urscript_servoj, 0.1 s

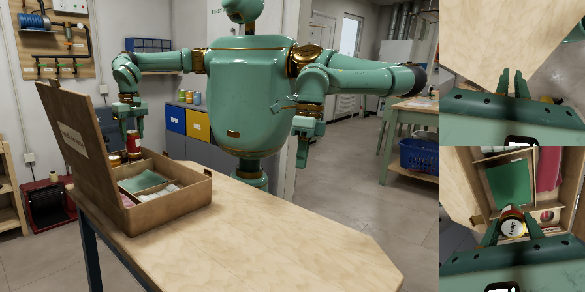R joints 93 46 -96 104 118 -100 8, 465 -217 174, 0 0 -100, 99 -16 0, 51. L joints 57 78 -57 126 105 -102 -7, 385 360 182, 17 2 -98, -98 -10 -17, 13. Torso joints 388. Base. Camera 1068 577 438, -78 -55 -30, -58 82 1
servoj([1.6224, 0.7988, -1.6768, 1.8065, 2.0580, -1.7423, 0.1345]) # right
rq_move(136) # right
servoj([0.9947, 1.3695, -0.9987, 2.2078, 1.8410, -1.7775, -0.1147]) # left
rq_move(224) # left
set_torso([0.388])
set_base([0.000, 0.000, 0.0000])

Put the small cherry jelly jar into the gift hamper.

servoj([1.6100, 0.8152, -1.6548, 1.6992, 2.0643, -1.7480, 0.0295]) # right
rq_move(156) # right
servoj([0.9943, 1.3699, -0.9988, 2.2081, 1.8402, -1.7768, -0.1150]) # left
set_base([0.000, 0.000, 0.0003])
